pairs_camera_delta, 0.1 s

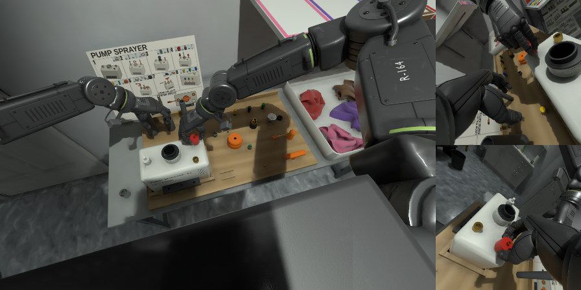R -76 -22 569, 3 49 87, -98 17 -6, 22, tips 13 21 105, 21 55 105, 5 56 105, -8 36 47, -18 35 43. L -204 -75 599, 0 48 88, -90 38 -20, 49, tips 12 -8 104, 20 -69 105, 5 -70 105, -8 -34 55, -18 -33 50. Base. Head -15 61. Camera 682, 0 -48 -88

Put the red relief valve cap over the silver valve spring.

R: position x=+0 y=+2 z=+0 rotation rx=-0.6 ry=+10.0 rz=+19.1 grip=-14 thumb thumb_x=+2 thumb_y=+19 thumb_z=-5 index index_x=-3 index_y=-10 index_z=-3 middle middle_x=+0 middle_y=-9 middle_z=-3 ring ring_x=+0 ring_y=-1 ring_z=+0 little little_x=+0 little_y=+0 little_z=+0 | L: position x=+0 y=+0 z=+1 grip=+1 thumb thumb_x=+0 thumb_y=+0 thumb_z=+0 index index_x=+0 index_y=+0 index_z=+0 middle middle_x=+0 middle_y=+0 middle_z=+0 ring ring_x=+0 ring_y=+0 ring_z=+0 little little_x=+1 little_y=+0 little_z=-1 | base forward=+0 left=+0 turn_left=+0.0
